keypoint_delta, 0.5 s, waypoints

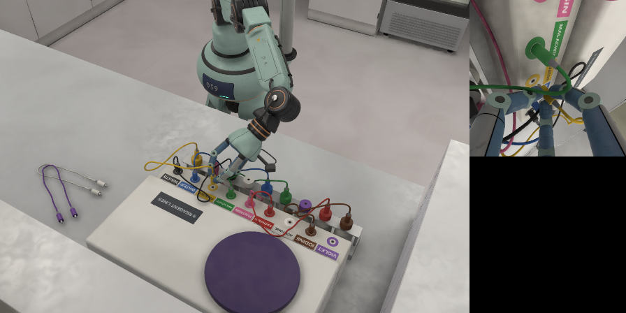R -41 869 813, -67 64 -37, -55 -76 -33, 11, tips 0 -15 146, 12 3 147, -12 4 147. Base. Camera 1027, 1 70 71, 100 -1 0

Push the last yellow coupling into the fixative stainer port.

R498504501494492496506509503i488499495m510499496 B500500500
